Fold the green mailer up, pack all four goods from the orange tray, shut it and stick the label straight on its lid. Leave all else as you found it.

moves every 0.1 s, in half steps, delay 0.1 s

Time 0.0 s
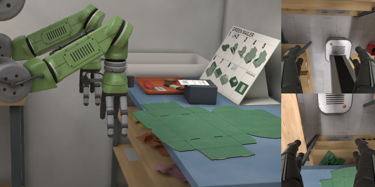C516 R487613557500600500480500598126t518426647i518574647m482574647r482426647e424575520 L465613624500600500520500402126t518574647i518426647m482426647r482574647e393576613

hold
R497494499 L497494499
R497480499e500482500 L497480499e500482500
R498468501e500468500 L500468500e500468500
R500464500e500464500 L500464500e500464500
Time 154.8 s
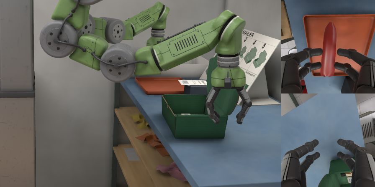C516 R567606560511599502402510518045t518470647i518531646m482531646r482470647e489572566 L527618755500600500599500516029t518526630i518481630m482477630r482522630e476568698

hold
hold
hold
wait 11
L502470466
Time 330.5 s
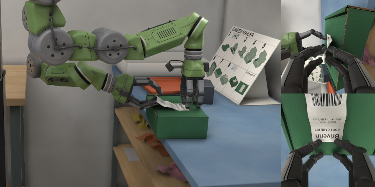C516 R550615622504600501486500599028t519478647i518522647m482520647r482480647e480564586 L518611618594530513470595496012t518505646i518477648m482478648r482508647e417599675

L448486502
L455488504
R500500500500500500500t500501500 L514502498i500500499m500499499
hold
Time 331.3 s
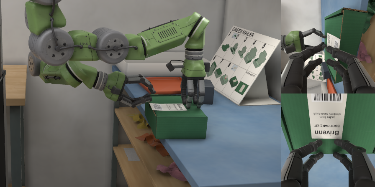C516 R550614623504600502486499599028t518479647i518523648m482520647r482480647e480564586 L513610618594530513470595496009t518503645i518477647m482477647r482503645e417599677

R497516497497500499500i500499500 L473492502
R496524495i500500499 L463488501
R496524493 L473492502
R496524493i500499500 L492498500
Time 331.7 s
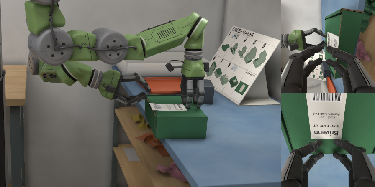C516 R550615623505600502486499599027t518480646i518522647m482520647r482480647e480564586 L507608619594530513470595496009t519503645i518477647m482477647r482503645e417598680

Rt501500500
L503500497498500501500
Rt501499501i500500501
Rt500502500i500495500m500495499r500505499 L500498500500500500500
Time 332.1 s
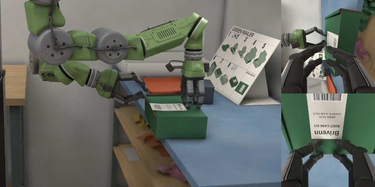C516 R550615623505600501486499599027t518480646i518523646m482520646r482480646e480564586 L507608619594531513470595496009t518503645i518477647m482477647r482503645e417598680

Rt500507498i500489497m500489496r500511496 L502504499501500502500t500513502i500507500m500507500r500512502
R494516495t500510497i500483495m500484494r500516494 L504516501500504506500t500518502i500503500m500503500r500517502
R494512495t500509497i500485496m500489496r500511496 L511526501499506511500i500502500m500502500
Rt500496502i500504502m500509503r500491503 L515528502499504511500t500508500
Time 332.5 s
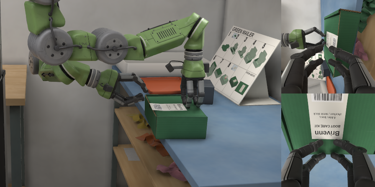C516 R550615622504600500486500599011t518486644i518512643m482509642r482491642e480564586 L508610619594533511467594496019t518516647i518481647m482481647r482514647e416598681

Rt500491504r500487505 L518526503499502509500t500502500
R498498501500500500500t500489505i500511504 L496496499499500498500r500501500
Rt500489504i500510503m500508502r500493502
Rt500491503i500508503r500495501
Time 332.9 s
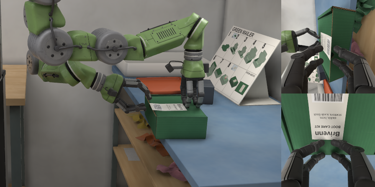C516 R550615622504600500486501599020t518482646i518517645m482518646r482482646e480564586 L509612619593536510465593496024t518520647i518480647m482480647r482520647e416598681

Ri500507502m500502500r500498500
Rt500493502
R497506497m500499500r500501500 L500502500501500502500
R497510497 L513516500500500506500
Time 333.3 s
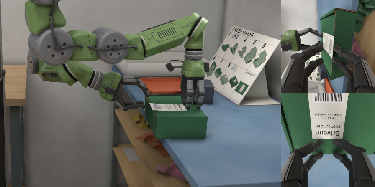C516 R550615622504600500486500599026t518479647i518520646m482521646r482479646e480564586 L509612619593536510465593496024t518520647i518480647m482480647r482520647e416598680

R497516497t500495501i500505502 L529530499499500511500
R501516496502502499500 L535524499500500508500
R505516496t500496501 L532512501
R514516498 L528502502
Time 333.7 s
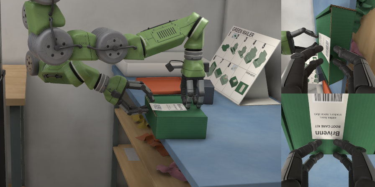C516 R550615622504600501487500599026t518478647i518520646m482520646r482480647e481564586 L514617619591540510460591496024t518520647i518480647m482480647r482520647e416599676

R521516500 L528500504
R529516499t500497501 L535500504
R534516500 L539500503
R538516501 L542500501
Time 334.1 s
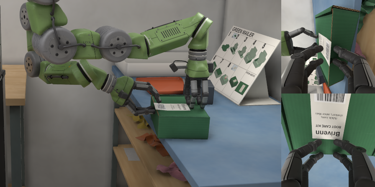C516 R555615623504600501487500599027t519478647i518521646m482520646r482480647e486561588 L520617620591541510459591496024t518520647i518480647m482480647r482520647e416599673

R540516500t500498501 L543500503
R538516501 L541500504
R532516502499500498500t499499501 L537500503
R523518501 L528500502
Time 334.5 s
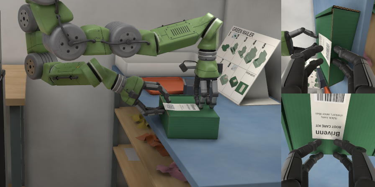C516 R563615623504600501487500599027t519478647i518521646m482520646r482480647e492558590 L528617621591541510459591496024t518521647i518480647m482480647r482520647e418600669

R516520499 L520500502t500499500
R508524498t500500501
R501526497 L504502501
Lr500499500
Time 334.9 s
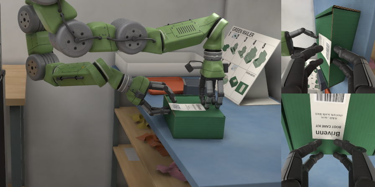C516 R566615624505600501487500599027t518478647i518521646m482520646r482480647e494557590 L531617621591541510459591496024t519521647i518480647m482480647r482521647e419600667

hold
Rt500500501 Lr500498500
Ri500503503
L504500501r500498499
L504496501500504500500
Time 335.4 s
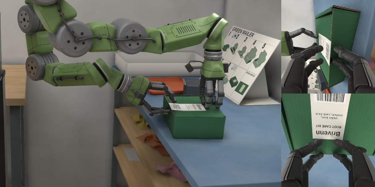C516 R566615624505600501486500599026t518479647i518521647m482520646r482480647e494557590 L531617621591541510459591496024t519520647i518480647m482480647r482521647e419600667

R497528497 L503490501500508500500t500499499
Rt499501500i500503502 L503486501500508500500
L500486500
Rt500502500 L500488500r500499500
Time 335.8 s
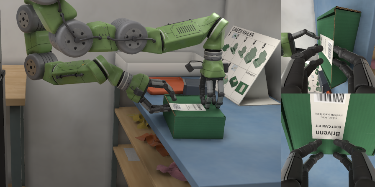C516 R566615624505600501486500599026t518478647i518521647m482520646r482480647e494557590 L531614621591541506459591498023t519519646i518480647m482480647r482519646e418600668

L499488498t500501501r500500501
L504488499r500501501
L506488500
Rt500502500
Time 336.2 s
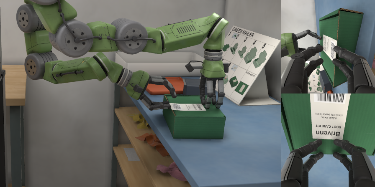C516 R566615624505600501486500599026t518479647i518521647m482520646r482480647e494557590 L531611621591541506459591498024t519520647i518480647m482480647r482520647e418599668

hold
Rt500503499
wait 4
L502502499
hold
hold
Ri500502502
